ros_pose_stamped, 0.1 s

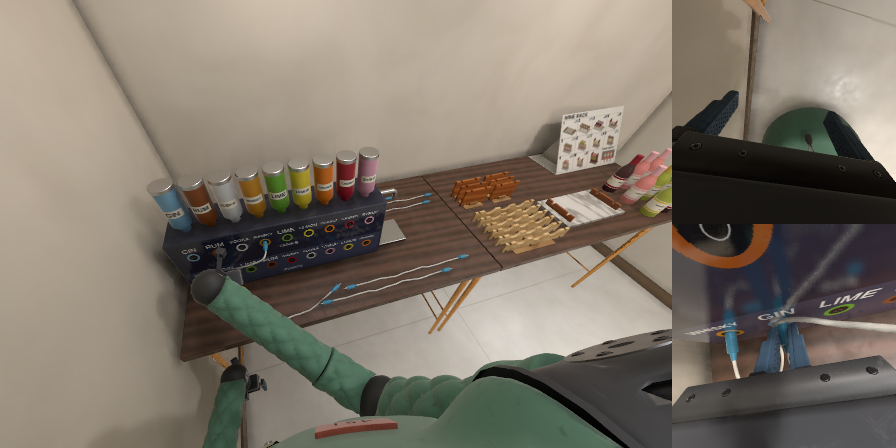R 668 188 884, 63 0 -77, 1 -100 0, 12. L 439 243 429, 0 0 -100, 0 -100 0, 110. Base. Camera 133 -20 1617, 66 -19 -72, -28 -96 0
right_pose: {position: {x: 0.6682, y: 0.1883, z: 0.8837}, orientation: {x: -0.942, y: -0.002, z: -0.336, w: 0.002}}
right_gripper: {position: 0.0121}
left_pose: {position: {x: 0.4393, y: 0.2427, z: 0.4288}, orientation: {x: -1.000, y: 0.000, z: 0.001, w: 0.000}}
left_gripper: {position: 0.1100}
base: {forward: 0.0000, left: 0.0000, turn_left: 0.000}

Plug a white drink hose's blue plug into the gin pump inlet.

right_pose: {position: {x: 0.6750, y: 0.1884, z: 0.8841}, orientation: {x: -0.940, y: -0.003, z: -0.341, w: 0.003}}
right_gripper: {position: 0.0000}
left_pose: {position: {x: 0.4395, y: 0.2428, z: 0.4286}, orientation: {x: -1.000, y: 0.000, z: 0.001, w: 0.000}}
base: {forward: 0.0001, left: 0.0000, turn_left: 0.000}
